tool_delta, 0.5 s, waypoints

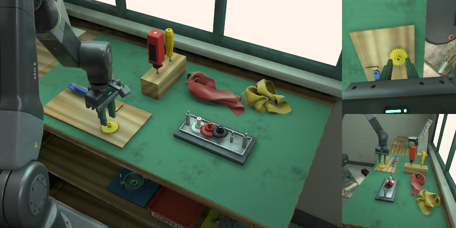R -203 771 812, 0 100 0, -52 0 -86, 31. Base. Camera 826, -1 68 73, 100 1 0

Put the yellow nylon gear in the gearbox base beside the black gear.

R500500509500500499500 B500500500
